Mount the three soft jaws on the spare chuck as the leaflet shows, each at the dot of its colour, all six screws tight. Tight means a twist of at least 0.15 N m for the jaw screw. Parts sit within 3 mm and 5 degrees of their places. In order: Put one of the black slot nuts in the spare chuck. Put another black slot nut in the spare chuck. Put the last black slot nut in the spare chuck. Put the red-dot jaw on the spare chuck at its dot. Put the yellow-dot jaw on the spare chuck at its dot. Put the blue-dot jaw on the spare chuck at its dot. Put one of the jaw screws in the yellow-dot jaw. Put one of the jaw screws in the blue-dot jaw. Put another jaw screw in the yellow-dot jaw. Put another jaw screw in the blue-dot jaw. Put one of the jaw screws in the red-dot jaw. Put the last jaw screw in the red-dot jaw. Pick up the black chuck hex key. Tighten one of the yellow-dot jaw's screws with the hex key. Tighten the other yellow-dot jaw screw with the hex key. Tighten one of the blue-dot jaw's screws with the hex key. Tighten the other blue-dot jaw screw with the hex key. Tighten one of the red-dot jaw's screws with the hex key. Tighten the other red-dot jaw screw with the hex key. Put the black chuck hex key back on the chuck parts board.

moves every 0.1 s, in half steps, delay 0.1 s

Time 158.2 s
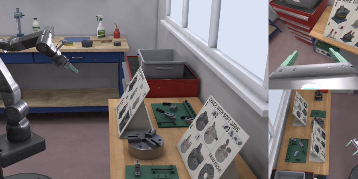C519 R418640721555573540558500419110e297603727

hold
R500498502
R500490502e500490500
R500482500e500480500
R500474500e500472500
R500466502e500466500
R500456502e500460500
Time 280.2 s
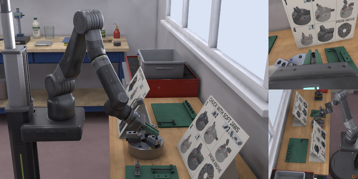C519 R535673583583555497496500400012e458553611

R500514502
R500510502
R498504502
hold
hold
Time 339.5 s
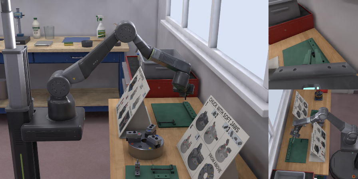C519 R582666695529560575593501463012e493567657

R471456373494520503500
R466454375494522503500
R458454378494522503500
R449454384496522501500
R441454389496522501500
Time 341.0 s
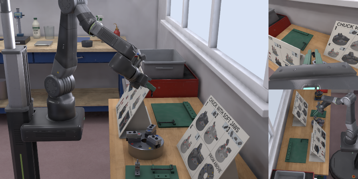C519 R527631616566562542555498416012e434535641

R392504431503518496500
R399532435503518496500
R418570446503516496500
R440602459503514496500
R464622472503514496500
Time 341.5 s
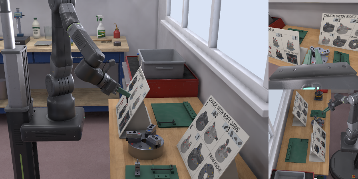C519 R498639597576557531538499408012e427535633

R482624486504512498500
R491606495502508498500
R496582501
R498544502
hold
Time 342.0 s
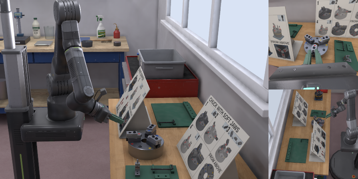C519 R494666594580554526531500405012e437546610

hold
hold
R500500502
hold
hold
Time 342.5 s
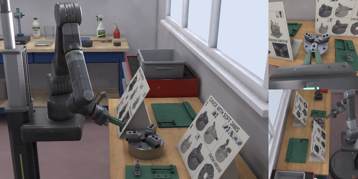C519 R494667594580554526531500405012e437546610

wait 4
R517500508
R534502516500502502500
R543506519
R539508517
R526510513
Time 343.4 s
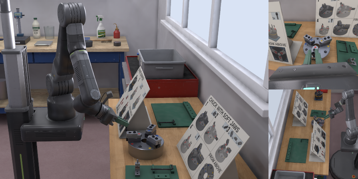C519 R502668597580555526530500405012e442547611

R513510508
R504512503
R500516502
R500516502
R500512502
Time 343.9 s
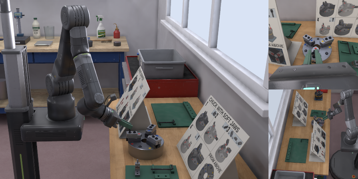C519 R504672598580555526530500405012e445549608

hold
hold
R498500502
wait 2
R498506500
R498514500
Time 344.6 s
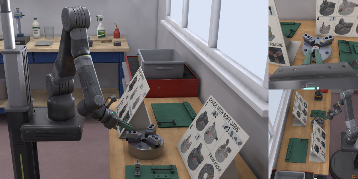C519 R504673598580555526530500405012e445550607

R500514502
R500510502
R498506502
hold
hold
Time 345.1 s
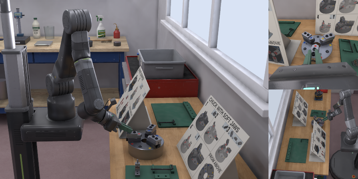C519 R504676598580555526530500405012e447552604

hold
hold
hold
R501500504
R501500506
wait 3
R500500502500500500510
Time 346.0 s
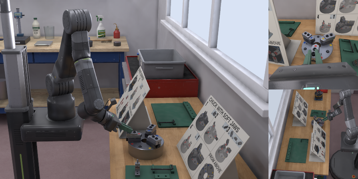C519 R504676599580555526530500405012e447552604

hold
hold
hold
hold
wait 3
R494484501
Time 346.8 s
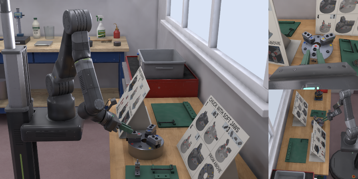C519 R505676599580555526530500405022e447552604

R496470502496498501500
R522464515480486505500
R552468531461472509500
R570478543444456515500
R572488545434442521500
